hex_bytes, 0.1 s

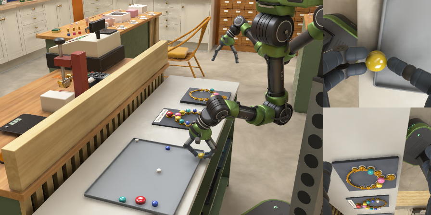R 391 616 2105, -8 97 -25, 95 0 -32, 126, tips 0 -75 146, 12 74 147, -12 74 147. L 161 773 1236, 7 100 -2, -94 7 32, 24, tips 0 21 129, 12 -20 131, -12 -20 130. Base. Camera 1608, 0 41 91, 100 0 0

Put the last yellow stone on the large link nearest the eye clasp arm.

8008008008008008000008008008008008008008008008007FF80480F800800800CE9800800800800800800800800800800800800
